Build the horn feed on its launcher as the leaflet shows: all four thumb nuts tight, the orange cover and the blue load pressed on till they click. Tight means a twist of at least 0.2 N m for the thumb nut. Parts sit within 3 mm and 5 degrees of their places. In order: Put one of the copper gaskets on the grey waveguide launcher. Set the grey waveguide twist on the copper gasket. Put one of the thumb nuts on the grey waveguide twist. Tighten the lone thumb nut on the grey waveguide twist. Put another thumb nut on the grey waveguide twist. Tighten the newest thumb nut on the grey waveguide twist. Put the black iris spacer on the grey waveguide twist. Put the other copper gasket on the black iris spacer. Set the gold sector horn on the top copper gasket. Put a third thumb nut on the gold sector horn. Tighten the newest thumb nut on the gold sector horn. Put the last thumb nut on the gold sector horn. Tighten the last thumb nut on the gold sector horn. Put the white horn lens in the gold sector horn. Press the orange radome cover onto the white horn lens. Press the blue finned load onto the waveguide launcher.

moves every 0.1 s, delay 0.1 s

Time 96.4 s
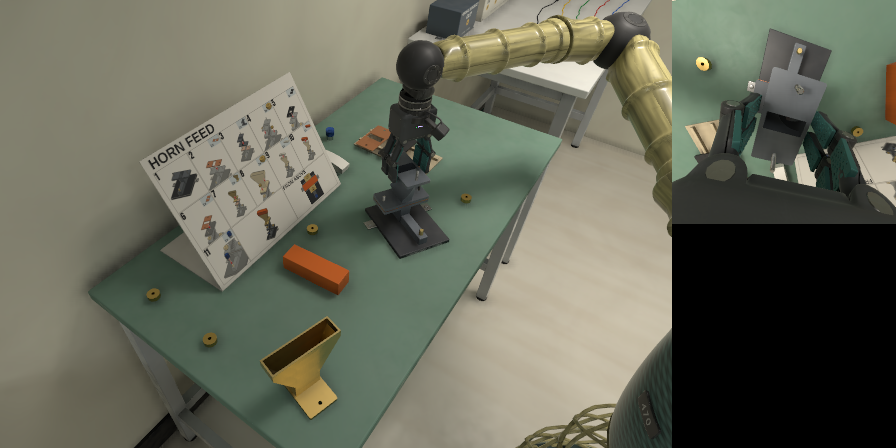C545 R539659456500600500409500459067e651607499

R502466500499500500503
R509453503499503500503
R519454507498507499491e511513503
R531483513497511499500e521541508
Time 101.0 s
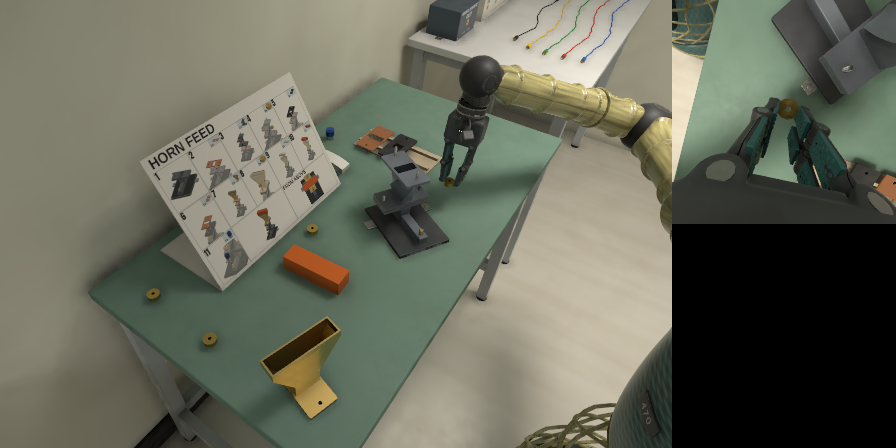C545 R568673471490599487422500562023e684653498

R470475490500531501500
R476481492499525501500
R482485494499518501500
R490492496500510500500
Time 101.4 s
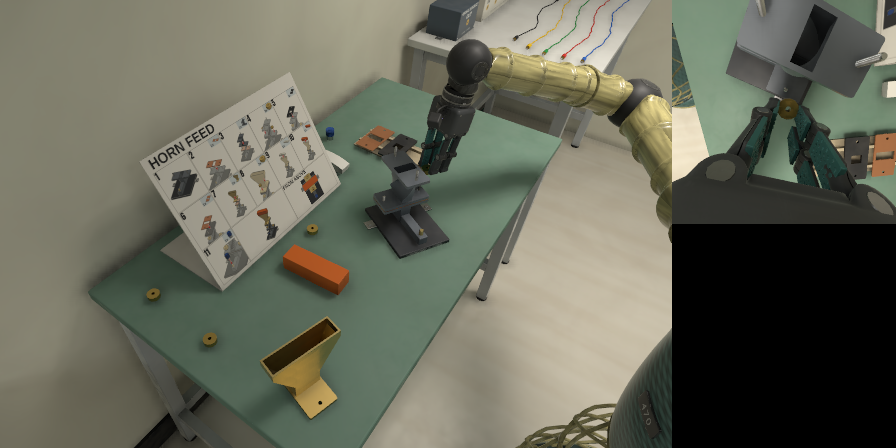C545 R556663467485598492454501589023e674642501

R497497498
hold
hold
hold
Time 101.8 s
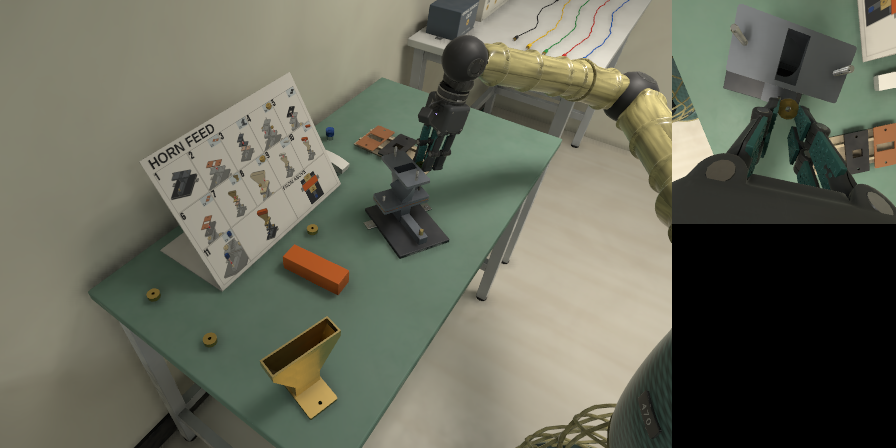C545 R554662466484599493459500591023e673641501

R501505497
R501511494
R502515493
R502516493
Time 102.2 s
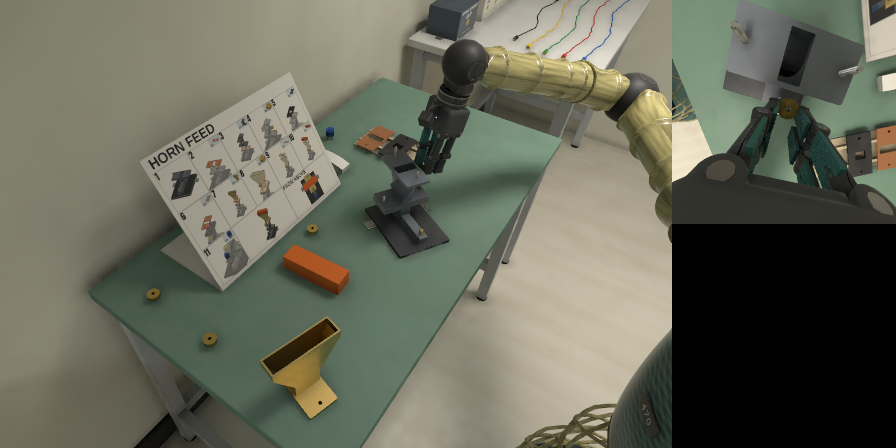C545 R554665465484599493459500591023e674642501

R501512495
R500506498
R500502499
hold
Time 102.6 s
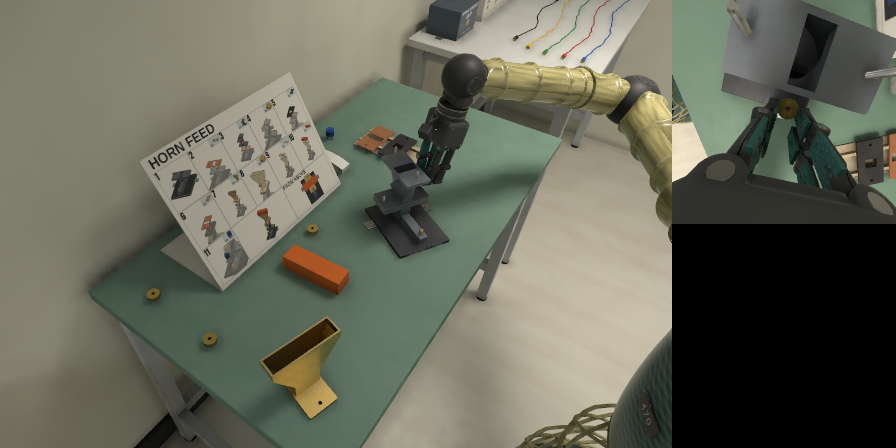C545 R555670463484599493459500591023e675643500

hold
hold
R499501498
R498503497
R498504497
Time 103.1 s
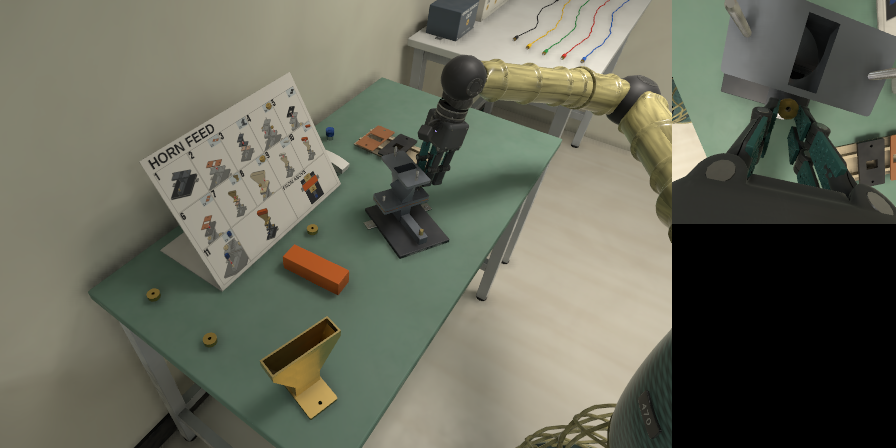C545 R554671463485599493459500591023e675643500

R499505498
R500505499
R500505500
R500504500
